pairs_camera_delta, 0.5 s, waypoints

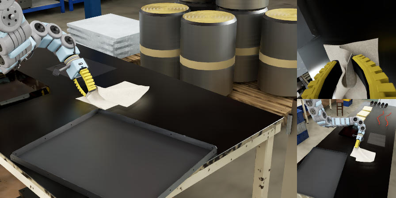R -231 -27 1772, 50 85 -18, -47 44 76, 22. Camera 729, -2 -91 -41

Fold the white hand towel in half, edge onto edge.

position x=-20 y=-17 z=+14 rotation rx=+2.7 ry=-1.1 rz=+2.5 grip=-1
